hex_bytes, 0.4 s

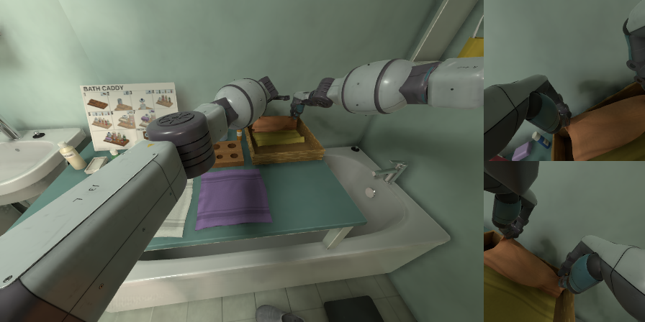R 275 412 832, -4 95 31, -10 -31 94, 0, tips 20 47 154, 31 66 155, 5 64 155. L 89 415 863, -4 95 31, 11 31 -94, 0, tips 21 -48 153, 31 -60 154, 5 -59 154. Base. Head -6 41. Camera 527, 0 66 75, 100 0 0

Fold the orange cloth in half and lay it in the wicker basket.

7F17E1814800800800FFF8008008008008008008008008007F884A833800800800FFF800800800800800800800800800800800800800800
